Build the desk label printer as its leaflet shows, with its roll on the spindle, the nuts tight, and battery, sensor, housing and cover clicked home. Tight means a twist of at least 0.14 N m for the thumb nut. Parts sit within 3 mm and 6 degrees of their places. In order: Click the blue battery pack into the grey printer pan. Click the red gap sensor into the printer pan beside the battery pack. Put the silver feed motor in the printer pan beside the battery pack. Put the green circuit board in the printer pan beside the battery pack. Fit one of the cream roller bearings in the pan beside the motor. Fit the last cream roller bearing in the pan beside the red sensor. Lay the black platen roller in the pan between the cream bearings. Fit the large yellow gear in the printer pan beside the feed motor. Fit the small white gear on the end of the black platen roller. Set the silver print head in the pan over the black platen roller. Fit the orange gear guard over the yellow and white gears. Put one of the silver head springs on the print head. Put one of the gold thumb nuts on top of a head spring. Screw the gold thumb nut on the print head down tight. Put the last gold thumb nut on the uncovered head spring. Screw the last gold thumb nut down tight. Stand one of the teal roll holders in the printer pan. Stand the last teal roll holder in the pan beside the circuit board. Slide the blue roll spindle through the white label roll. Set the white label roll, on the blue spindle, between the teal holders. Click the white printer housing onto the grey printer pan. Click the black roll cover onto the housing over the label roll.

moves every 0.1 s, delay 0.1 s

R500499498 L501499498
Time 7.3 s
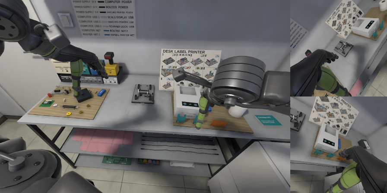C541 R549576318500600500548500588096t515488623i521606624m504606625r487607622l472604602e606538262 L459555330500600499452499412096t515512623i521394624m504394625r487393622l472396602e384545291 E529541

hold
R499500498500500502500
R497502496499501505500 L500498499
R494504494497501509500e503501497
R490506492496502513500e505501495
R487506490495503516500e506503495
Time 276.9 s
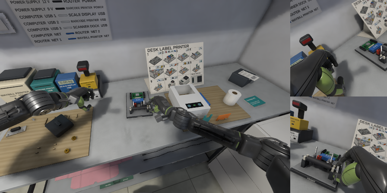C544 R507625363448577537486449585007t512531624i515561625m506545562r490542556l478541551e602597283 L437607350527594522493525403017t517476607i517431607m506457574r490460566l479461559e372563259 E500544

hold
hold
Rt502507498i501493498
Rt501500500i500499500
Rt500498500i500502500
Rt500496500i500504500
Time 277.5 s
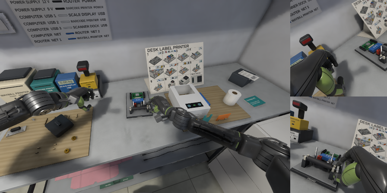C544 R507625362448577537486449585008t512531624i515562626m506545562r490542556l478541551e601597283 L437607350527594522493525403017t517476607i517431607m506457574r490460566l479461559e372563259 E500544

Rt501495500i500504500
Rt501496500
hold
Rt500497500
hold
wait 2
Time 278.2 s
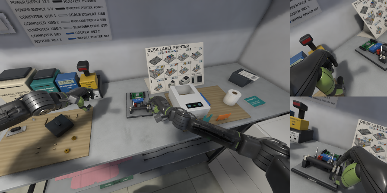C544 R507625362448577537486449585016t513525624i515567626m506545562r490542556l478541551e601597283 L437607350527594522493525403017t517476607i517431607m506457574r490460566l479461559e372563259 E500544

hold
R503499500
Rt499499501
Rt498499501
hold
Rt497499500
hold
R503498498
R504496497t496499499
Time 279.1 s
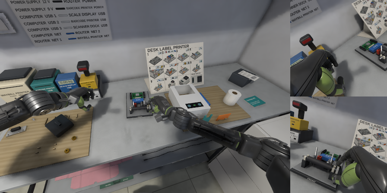C544 R507625363448577537486449585016t513525625i515567626m506545562r490542556l478541551e602597283 L437607350527594522493525403017t517476607i517431607m506457574r490460566l479461559e372563259 E500544

R505494497
R506493497t503506500i500493500m500498512r500498510l501498508
R509496498t505505501
R510499500i501493500
R509502502t502505500i501493499m500501503
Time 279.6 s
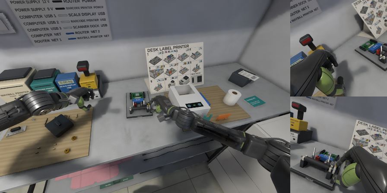C544 R510623361448577537486449585009t513528624i515562626m506543571r490540564l479539557e604595282 L437607350527594522493525403017t517476607i517431607m506457574r490460566l479461559e372563259 E500544

R506503503t501505500i501493500
R501503502t500505500i500494500
R499503501t500505500i500494500
R498502500t500505500
R499501500t500506500
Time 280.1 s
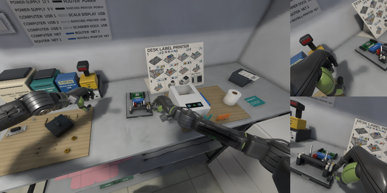C544 R512625363448577537486449585000t515535625i516553626m506544574r490540566l479539559e605596281 L437607350527594522493525403017t517476607i517431607m506457574r490460566l479461559e372563259 E500544

Rt500505500
R500500499t500505499
Rt500505498i500497499r500500499
Rt501508497i501493498m500500498r500500498l500500499
Rt501513495i502488495m500500497r500500497l500500497
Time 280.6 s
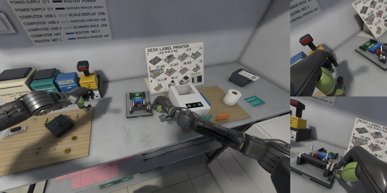C544 R512625363448577537486449585000t515539625i517550625m506544574r490540566l479539559e604596281 L437607350527594522493525403017t517476607i517431607m506457574r490460566l479461559e372563259 E500544

Rt502515495i503487495m500500497r500500497
Rm500500497r500500497l501500497
R499499499m500500497r500500497l501501498
R498498498m500500497r500500497l501501498
R497498498t500508497i496492497m500500497r500501497l500500498
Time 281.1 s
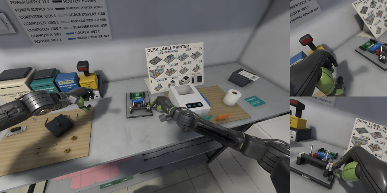C544 R511625363448577537486449585000t516541624i522549625m506544570r490540562l479540555e604596281 L437607350527594522493525403017t517476607i517431607m506457574r490460566l479461559e372563259 E500544

R501499499t500507497i496494497m500500497l500500498
Rt500509497i497492497m500501498l500501499
Rt502514495i501487494m500501498r500501499l500501499
Rm500501498r500501498l500501499
Rm500500498l500501498
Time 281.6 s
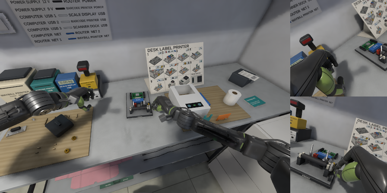C544 R512625363448577537486449585000t514540624i517550625m506545565r490541558l478541553e604596281 L437607350527594522493525403017t517476607i517431607m506457574r490460566l479461559e372563259 E500544

Rm500500498r500501498
R501498499r500501499 L498498498500499500500
R503498499r500501499 L493495497499498501500
R505495499 L484493496498496502500t498511504i498488505
R505489500499499500500 L474490494498494503500t497514508i498487508
R503482501498497498500t502511496i502490496 L464489492497493503500i498487507
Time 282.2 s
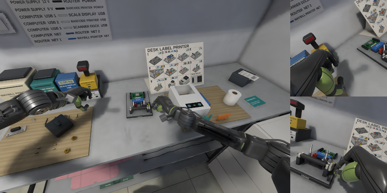C544 R512625363448577537486449585000t514540624i517550625m506545563r490542556l478542551e605596281 L433606349525594522496523403020t517478607i517428609m506457574r490460566l479461559e371562256 E500544

R501476503497495496500t501500499i500501500m500499504r500499502l500500502 L457489491496492503500i499494504
R498472504496493494500t501488500i498515501m500500506r500498505l501497505 L452490490496492504500t500503502
R495469505494491493500t501484500i498519500m500498508r500498509l501498505 L450492489496492504500t500501501
R493470506493489491500m500498505l500499503e496438527 L450493489496493503500t501501501
R492472506494487489500m500499504l500500502e489434526 L450494490496493503500
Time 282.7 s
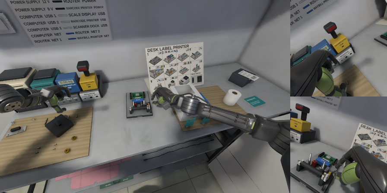C544 R512612365451583526472457586006t515532624i516561626m506544569r490540561l479540555e607577290 L409601345516597518509517402040t514491615i515415616m506457574r490460566l479461559e368556244 E500544

R493476505495488490500r500500502l500500502e485438521 L449496490497493503500
R494480504495490492500m500501502e483450514 L450498489497493503500e500497490
R496485503496493493500l500500502e485465509 L450500489496494503500e500494489
R498490501498495495500m500501501e489479506 L451502489496494502500e500495492
R500495500499497497500e494489503 L451505490496493502500
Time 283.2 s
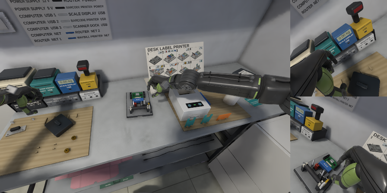C544 R509601367464593510449471581017t515524624i515570625m506543573r490540566l478540558e601548300 L380600340509599513521510403040t515491616i515415616m506457574r490460566l479461559e368552235 E500544

L452509490496493503500
R500498499500499500500l501499501 L453513490496493503500
L455518491496493503500
L459524492496493502500
R501499499 L464529492496493502500
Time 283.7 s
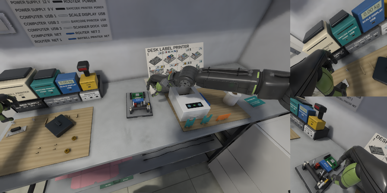C544 R508601367466594508446474580018t515524624i515570625m506544574r490540566l479539560e599546301 L353608335504600506533504406040t515491616i515415616m506457574r490460566l479461559e368552234 E500544

L471531493496494502500
L479528495497495502500
L487522497499497502500
L493515498
L498507498499499501500
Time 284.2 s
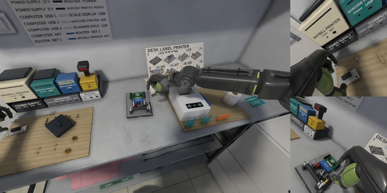C544 R508601367466594508446474580018t515524624i515570625m506544574r490540566l479539560e599546300 L338623332501600500542499409040t515491616i515415616m506457574r490460566l479461559e368555239 E500544

hold
L501498499
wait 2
Li501499501m500500501
Lt500504504i502494505m499499512
Lt501512507i504486508m498485535
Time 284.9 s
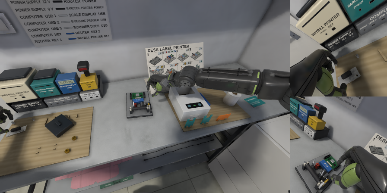C544 R508601367466594508446474580018t515524624i515570625m506544574r490540566l479539560e599546300 L337626331500600499543499410040t515491616i515415617m506457574r490460566l479461559e368555240 E500544

Lt500517507i505484507m499463547
Lt499516504i506487503m501443537
Lt502510501i505495500m502457518
Lt500504499i503498499m501472502
Lt500501500m500488499
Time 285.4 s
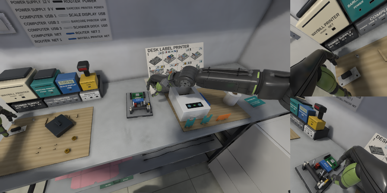C544 R508601367466594508446474580018t515524624i515570625m506544574r490540566l479539560e599546300 L337626331500600499543499410095t515511623i522396625m506406626r490460566l479461559e368555240 E500544

L501499499m500493499
hold
hold
hold
Lt500486501i501507500m500509500
L501499499501500500500t500484501i501509500m500512500
